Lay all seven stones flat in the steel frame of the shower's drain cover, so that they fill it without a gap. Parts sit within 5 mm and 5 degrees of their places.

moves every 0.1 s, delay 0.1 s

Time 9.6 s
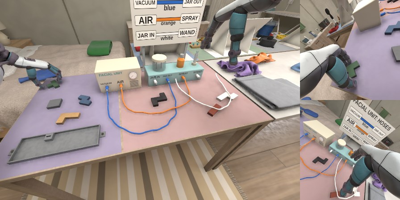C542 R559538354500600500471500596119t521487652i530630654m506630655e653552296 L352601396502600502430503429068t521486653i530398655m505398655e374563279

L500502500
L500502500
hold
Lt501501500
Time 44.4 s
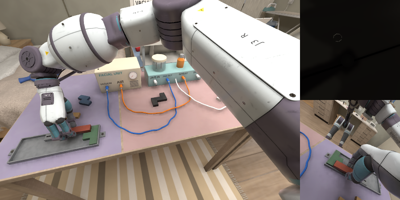C543 R424598315501600498523498403022t522537653i530578655m506579655e518512337 L324574328502600501407502463067t521485653i530399655m505398655e342557230

R500502499
hold
hold
hold
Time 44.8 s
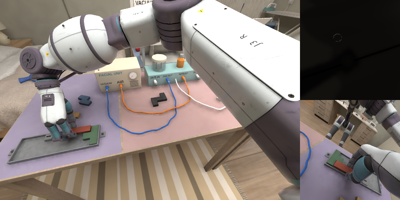C543 R424599314501600498523498403022t522537653i530578655m506579655e518512337 L324575328502600501407502463067t521485653i530399655m505398655e342557230

hold
hold
R500500500
hold
R500501500
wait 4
R499500500t501508498i500494498m500497499
Rt500499500i500499500m500499500
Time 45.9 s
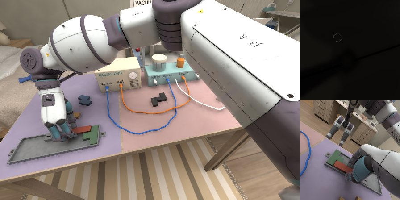C543 R424599314501600498523498403022t522537653i530578655m506579655e518512337 L324574328502600501407502463067t521485653i530399655m505398655e342557230

R500500500i500501500m500501500
hold
Rt500499500i500504500m500503500
Rt500495500i500506500m500505500
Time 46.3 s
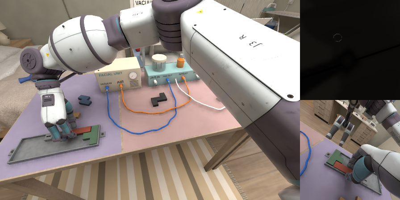C543 R424599314501600498523498403023t522535653i530579655m506579655e518513337 L324575328502600501407502463067t521485653i530399655m505398655e342557230

Rt500493500i500508500m500507500
Rt500495500
hold
hold
